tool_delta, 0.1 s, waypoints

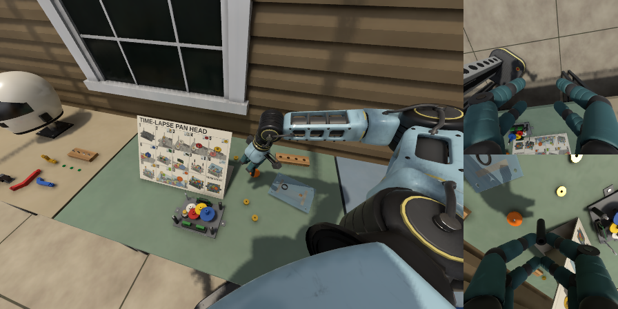R 73 497 397, -15 97 18, -75 1 -66, 8, tips 18 -11 130, 19 13 131, -19 6 128, -19 -6 128. L -500 308 -155, 0 100 0, -91 0 42, 40, tips 19 28 131, 19 -28 131, -19 -28 131, -19 27 131. Base. Head -30 48. Camera 680, 0 74 67, 100 0 0

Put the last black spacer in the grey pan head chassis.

R464570510496500491492t500508497i498486494m500494497r500506497 L500500500500500501501t500500500i500500500m500500500r500501500 B500500500 E504500
